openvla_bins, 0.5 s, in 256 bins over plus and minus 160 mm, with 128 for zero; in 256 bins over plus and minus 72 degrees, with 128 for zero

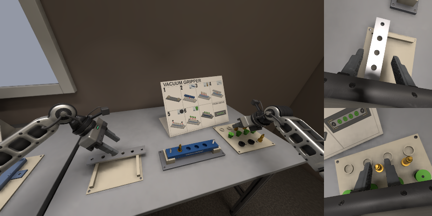R 426 100 609, -10 38 92, 99 -8 13, 27. L -190 152 441, 53 66 54, 24 49 -84, 59. Base. Camera 433, 0 -87 -50

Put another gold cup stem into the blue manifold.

122 119 120 128 126 127 0 128 128 128 128 128 128 137 128 128 128
